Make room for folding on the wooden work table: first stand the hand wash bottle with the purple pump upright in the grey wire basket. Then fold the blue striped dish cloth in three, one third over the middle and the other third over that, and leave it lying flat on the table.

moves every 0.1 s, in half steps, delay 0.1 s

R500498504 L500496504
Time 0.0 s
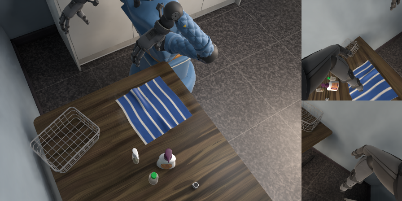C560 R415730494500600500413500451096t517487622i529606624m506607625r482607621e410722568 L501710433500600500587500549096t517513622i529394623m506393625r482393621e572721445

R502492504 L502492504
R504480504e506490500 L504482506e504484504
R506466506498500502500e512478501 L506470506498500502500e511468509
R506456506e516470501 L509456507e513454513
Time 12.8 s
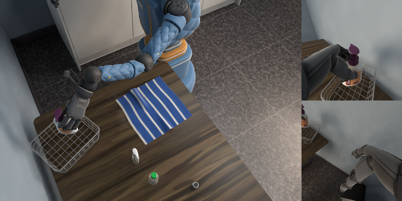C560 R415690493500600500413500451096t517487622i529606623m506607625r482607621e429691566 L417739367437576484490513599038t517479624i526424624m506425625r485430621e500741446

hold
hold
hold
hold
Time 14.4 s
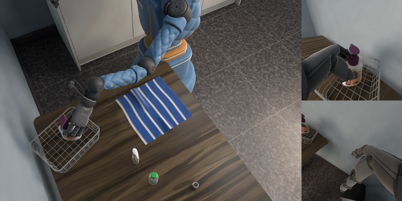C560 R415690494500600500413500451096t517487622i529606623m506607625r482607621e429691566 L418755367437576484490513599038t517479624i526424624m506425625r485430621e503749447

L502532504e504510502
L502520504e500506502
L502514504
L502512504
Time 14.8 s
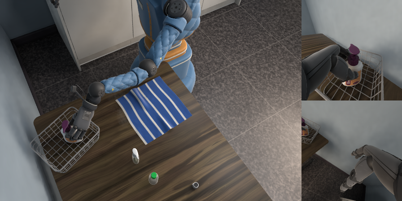C560 R415690494500600500413500451096t517487622i529606623m506607625r482607621e429691566 L418763368436575483490513599038t517479624i526424624m506425625r485430621e505753448

hold
L502502504
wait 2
Lt501487498i500507499m500505499r500501500
Lt499500500i500501500m500501500r500500501
Lt500501500i500499500m500499500r500499500
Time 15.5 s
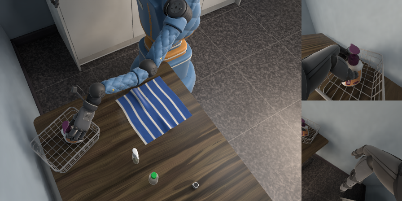C560 R415690494500600500413500451096t517487622i529606623m506607625r482607621e429691566 L418764367436575483490514599039t517480624i526424624m506425625r485430621e505754448

Lt500501500i500498500m500498500r500498500
Lt500501500i500498500m500498500r500497499
Lt500502500i500498500m500497500r500497500
Lt500510500i501492500m500492500r499488500
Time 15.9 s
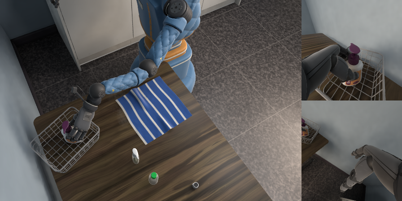C560 R415690494500600500413500451096t517487622i529606623m506607625r482607621e429691566 L418765367437575483490513599043t517482624i526422625m506423625r485429621e505754448

Lt500515499i501487500m500488499r498483500
Li501489500
Lt499507500i500496500r499492500
Lm500498500
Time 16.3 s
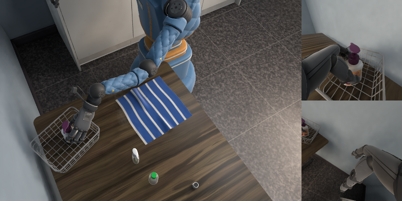C560 R415690494500600500413500451096t517487622i529606623m506607625r482607621e429691566 L418765367437575483490513599067t517494623i527410625m506412624r484413621e505754448

Lr500499500
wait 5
L500496504
hold
L500494504
hold
hold
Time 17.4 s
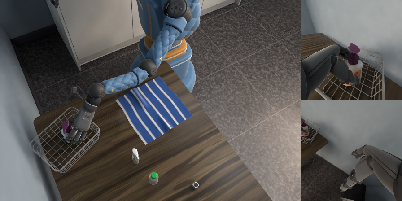C560 R415690494500600500413500451096t517487622i529606623m506607625r482607621e429691566 L417765368437575483490513599071t517497624i527410625m506410624r484410621e505754448

L513476507
L525454510
L533438510
L535434512
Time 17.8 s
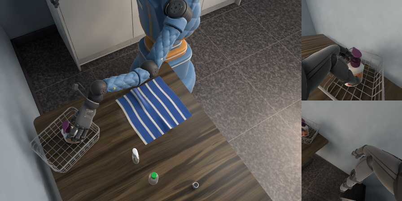C560 R415690494500600500413500451096t517487622i529606623m506607625r482607621e429691566 L421759369436575483490514599071t517497624i527410625m506410624r484410621e507754448

L537430514
L537428512
L537424512
L539424513
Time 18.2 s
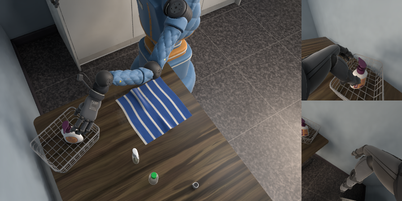C560 R415690494500600500413500451096t517487622i529606623m506607625r482607621e429691566 L428744371436575483490514599071t517497624i527410625m506410624r484410621e510753445

L533434512
L525448510e507478487
L515470507
L506488504
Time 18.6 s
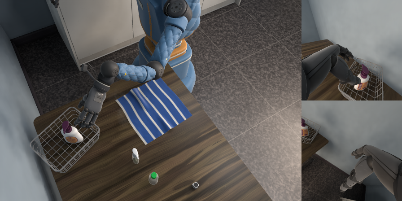C560 R415690494500600500413500451096t517487622i529606623m506607625r482607621e429691566 L435731372436575483490514599071t517497624i527410625m506410624r484410621e513749441

hold
hold
R502496504
R502488506 L502488504
R504478506e512486495 L502474504e487482511
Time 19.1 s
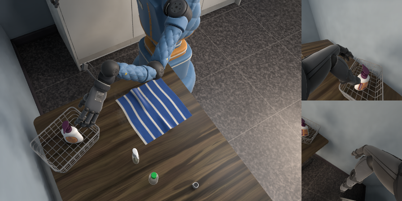C560 R415690494500600500413500451096t517487622i529606623m506607625r482607621e429691566 L435731372437575483490513599071t517497624i527410625m506410624r484410621e513748441

R506466506e518476495 L502462504e485466519
R506454506e522466497 L504450506498500502500e487454521
R504448506e526458496 L504446504e489446519
R500444504e528452496 L500444502e487440517
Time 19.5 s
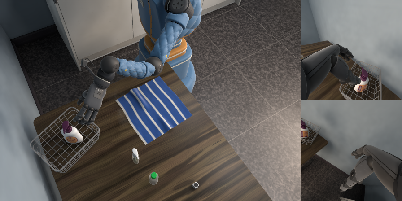C560 R416683494499600500413500451096t517487622i529606623m506607625r482607621e433686566 L436724373436575483490514599071t517497624i527410625m506410624r484410621e511742444

R500452502e524456498 L500450504e491442515
R500456502e522456501 L500452504e495444514
R500456504e520456501 L500454504e495444512
R502454504e520456501 L500454504e495446512
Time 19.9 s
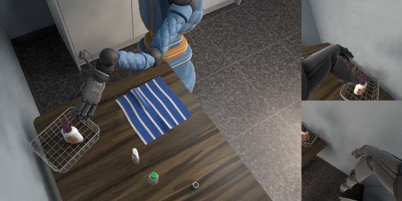C560 R416671494500600500413500451096t517487622i529606623m506607625r482607621e439672566 L436712372436575483490514599071t517497624i527410625m506410624r484410621e510727448

R502458504e518460501 L502458504e497448512
R500460504e518460501 L502458502e499446512
R500456504e522456501 L500454502e497442512
R500456504e522454501 L500454504e497442512
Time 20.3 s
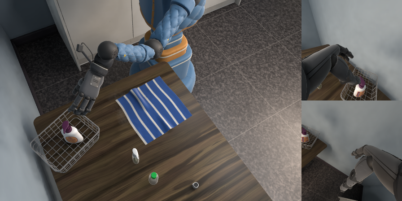C560 R416663494500600500413500451096t517487622i529606623m506607625r482607621e442665566 L436704372436575483490514599071t517497624i527410625m506410624r484410621e510718450

R500456504e522454501 L500454504e497442512
R500454504e522450499 L500456504e497442510
R500456502e522452499 L500456504e497442510
R500458504e522452499 L500456504e495440510
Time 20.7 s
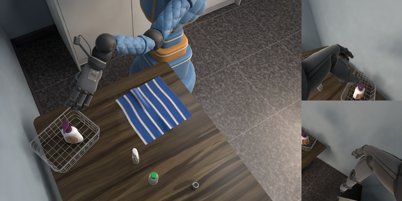C560 R415652494500600500413500451096t517487622i529606623m506607625r482607621e448652566 L435694372436575483490514599071t517497624i527410625m506410624r484410621e510703453

R500462504e518456499 L500460504e497442512
R500472504e512468497 L500470502500498498500e499450510
R498484504e510482495 L500484502e497468508
Le494486506
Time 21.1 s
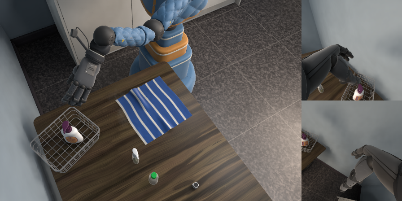C560 R415646494500600500413500451096t517487622i529606623m506607625r482607621e451646566 L435687372437575483490514599071t517497624i527410625m506410624r484410621e509694455

R500498504
hold
hold
hold
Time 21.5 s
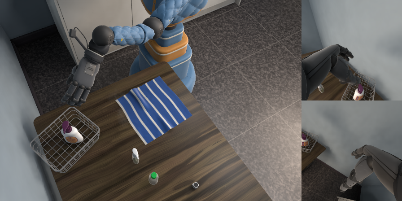C560 R415646493500600500413500451096t517487622i529606623m506607625r482607621e451646566 L435687372437576483490514599071t517497624i527410625m506410624r484410621e509694456

hold
Lt500502500i500497500m500499500r500503500
Lt500508500i501491501m500494501r502522494
Lt500513499i501487500m500488501r503540478
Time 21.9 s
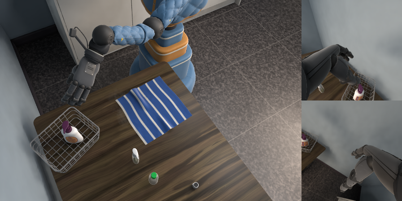C560 R415646493500600500413500451096t517487622i529606623m506607625r482607621e451646566 L435687372437576483490514599076t516499624i528406625m506408625r484417620e509694456

Lt501513498i501488498m500486500r503543456
Lt501509498m500489499r501527454
Lr500510472
hold
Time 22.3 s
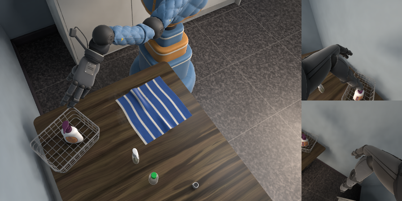C560 R415646494500600500413500451096t517487622i529606623m506607625r482607621e451646566 L435687372437576483490514599096t517512622i529395624m506394625r487459575e509694456

Li500499500r500500495
L507500510500502498500t500496501i499508501m500504500
L517516521501504492500t500491502i499514501m500510500
L532534534503506486500t500487502i499515501m500513500
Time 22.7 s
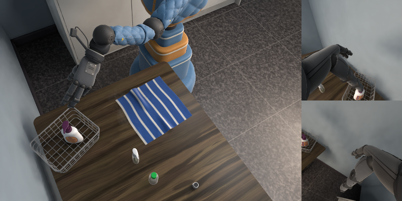C560 R415645494500600500413500451096t517487622i529606623m506607625r482607621e451646566 L436688373438576483491514599096t517512622i529399624m506395624r487460567e509695456

L543548545503508480500t500487501i499512500m500512500
L552558555504508474500i499513500m500512500
L554562559504510472500i499512500m500512500
L554562559504510472500t499496498i499512500m500512500
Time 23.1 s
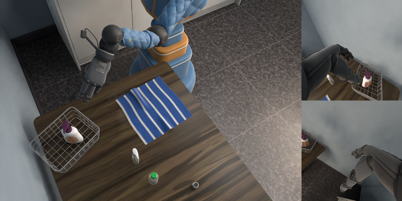C560 R415645494500600500413500451096t517487622i529606623m506607625r482607621e451646566 L447702384452587489499512599065t517497624i527419625m506413624r487460567e517710457

L554564557504510472500t499491499i499512500m500512500
L552564557506510472500t500489500i499511500m500512500
L552564557506510472500t500488500i500505500m500512500
L554564559506510472500t500489500i500504500m500505500
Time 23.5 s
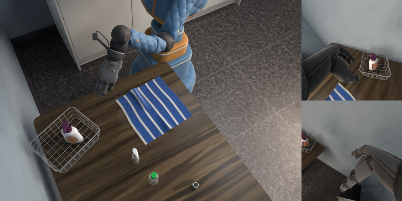C560 R415645494500600500413500451096t517487622i529606623m506607625r482607621e451646566 L460716396470595495508508599040t517486624i525431625m506428625r487460567e525722460

L554564559504510472500t500489500m500505500
L554564557504510472500t500501500m500501500
L556564556506510472500t501491498i500506498m500508498r500500498
L556562558506508474500t500498500i500499500m500501500r500501500
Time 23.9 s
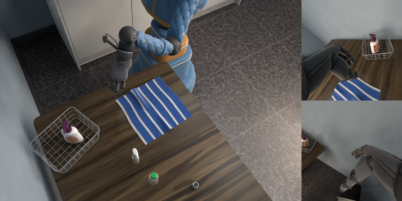C560 R415645494500600500413500451096t517487622i529606623m506607625r482607621e451646566 L471729407488599498516504599031t517479624i525433625m506432624r487460567e533729463

L556560558503506482500t500496500i500499500r500500501
L558560558501504490500t500498500i500499500m500500501r500500501
L560560558t501486497i499507499m500506498r500499498e571542537
L560558556t500499500i500499500m500499500r500500499
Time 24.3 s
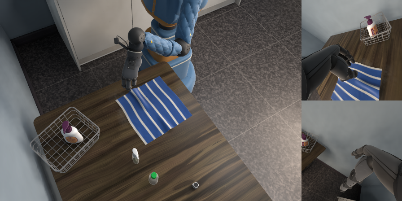C560 R415645494500600500413500451096t517487622i529606623m506607625r482607621e451646566 L484744419499600500520500598024t517474623i525434624m506434624r487460567e545739469

L560558556r500500501
L560558558t499506502r500500501
L560558558
L562556558
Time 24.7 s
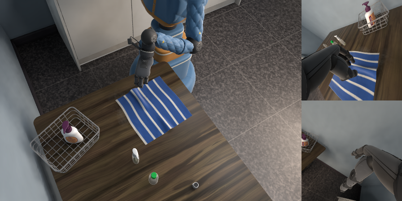C560 R415645494500600500413500451096t517487622i529606623m506607625r482607621e451645566 L497757431499600500520500598024t517473623i525433624m506433624r487460567e563747481

L562556558
L562556556
L560558558e579494567
L556554554e572486563
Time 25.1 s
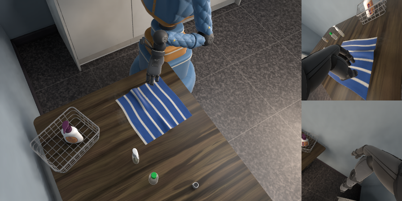C560 R415645494500600500413500451096t517487622i529606623m506607625r482607621e451645566 L510770443499600501520500598025t517474624i525433624m506433624r487459566e580749496

L545542543
L532526530
L515512517
hold
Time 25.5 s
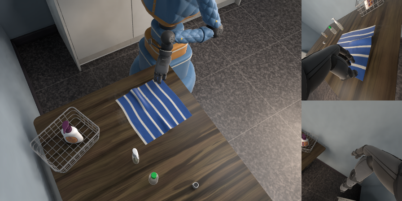C560 R415646494500600500413500451096t517487622i529606623m506607625r482607621e451645566 L519779451499600501520500598025t517474624i525433624m506433624r487459566e594746509

hold
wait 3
L500498500
hold
hold
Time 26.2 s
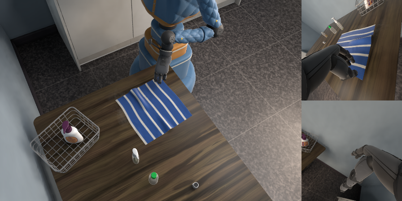C560 R415645494500600500413500451096t517487622i529606623m506607625r482607621e451645566 L519779451500600501520499598025t517474624i525433624m506433624r487459566e594746509

L501514514
L502528524
L501528520
L501518510
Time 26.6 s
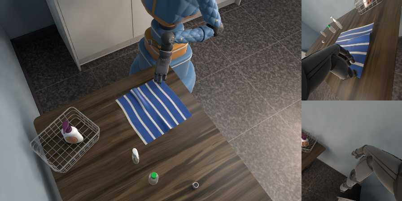C560 R415646494500600500413500451096t517487622i529606623m506607625r482607621e451645566 L519782453500600501520499598025t517474624i525433624m506433624r487459566e594746512

L500514504
L502514502
hold
L502506504
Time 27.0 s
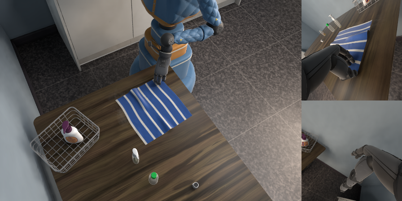C560 R415645494500600500413500451096t517487622i529606623m506607625r482607621e451645566 L519786454499600501520500598025t516474624i525433624m506433624r487459566e595746513

hold
Li500500501
L502506502t500496500i500501501m500502501
L502506498t500494500i500504500m500504500
L500508494i499505500m500505500
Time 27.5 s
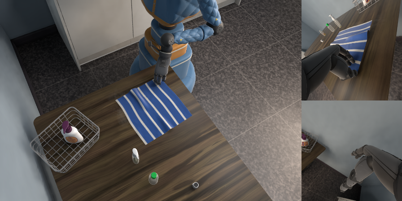C560 R415646494500600500413500451096t517487622i529606623m506607625r482607621e451645566 L519786454499600500520500598023t516473624i525434625m506434625r487459566e595746513

L499508492t501494500i500505500m500505500
L501508490t501493499i500505500m500505500
L501508490t501491499i500505500m500505500
L501508490t501491499i500505500m500505500
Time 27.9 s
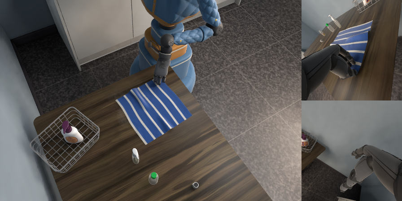C560 R415646494500600500413500451096t517487622i529606623m506607625r482607621e451645566 L518786452499600501520499598015t516471624i525441625m506440625r487459566e594747512

Lt501492499i500505500m500505500
Lt501492499i500505500m500505500
Lt501491499i500505500m500505500
Li500505500m500505500
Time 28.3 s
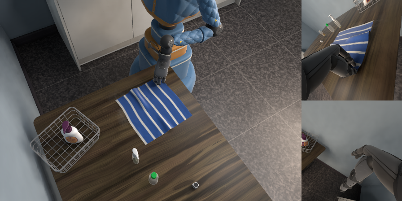C560 R415646494500600500413500451096t517487622i529606623m506607625r482607621e451645566 L518786451499600501520499598002t516465624i524447625m506447625r487459566e593747511

Lt501493499i500505499m500505500
Lt501493500m500505500
Lm500503500
Lt501495499i500499500m500501499
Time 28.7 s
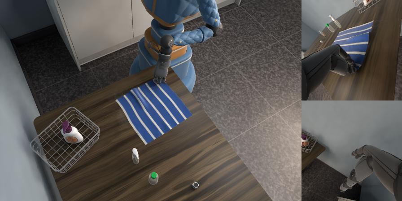C560 R415645494500600500413500451096t517487622i529606623m506607625r482607621e451645566 L518785451499600501520500598000t516463625i524451624m506451625r487459566e593747511

L502508502t503481493i499508497m500508495r500500499
L502506500t505468485i499515493m500515491r500500497
L498492494504506498500t506460478i498520490m500519488
L495472490506510498500t506464480r500500497
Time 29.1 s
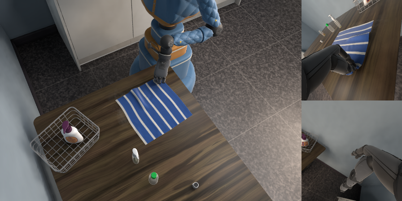C560 R415646494500600500413500451096t517487622i529606623m506607625r482607621e451645566 L518786451500600502521499598000t516457623i524451624m506456623r487459565e593747511

L491458489508512497500m500513491r500500497e497494452
L491452489508514497500r500500497
L491454489508512497500r500500497
L491462491508510497500r500500497
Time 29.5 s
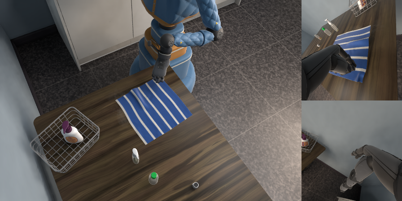C560 R415645494499600500413500451096t517487622i529606623m506607625r482607621e451645566 L516778448502600507530492595000t516456623i524451625m506456622r487459561e593746502

R500498504 L496478496t501501500i500499500m500493502r500499498
L500490500500502500500i500498500r500499501
Lr500500504
Lt503480492i499511495m500505497
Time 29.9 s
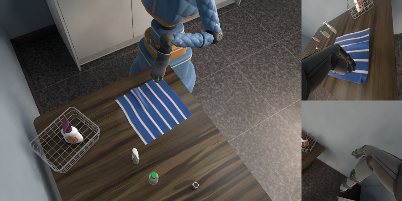C560 R415645494500600500413500451096t517487622i529606623m506607625r482607621e451645566 L515774447503599510533490594000t517457623i524447625m506453623r487459560e591745497

Lt504471486i499517493m500510494r500500501
Li499517493m500510494r500499498
Lt503482492i499513495m500505497r500500497
Lt502487495i499510496m500503499r500500498
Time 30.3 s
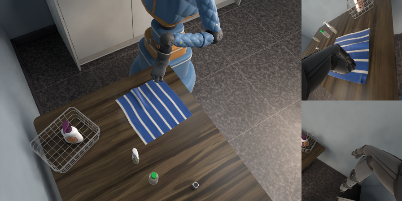C560 R415645494500600500413500451096t517487622i529606623m506607625r482607621e451645566 L515774447503599510533490594000t517454623i524447625m506453622r487458561e591745497

hold
Lt502487495i499510496r500500501
Lt501491496i499508497m500501499
L500500504t501492497i499507497m500500499
L507510512496494502500t501498498i500502498m500495500r500500502
L514522523492488503500t500509500i501492500m500486502r500501504
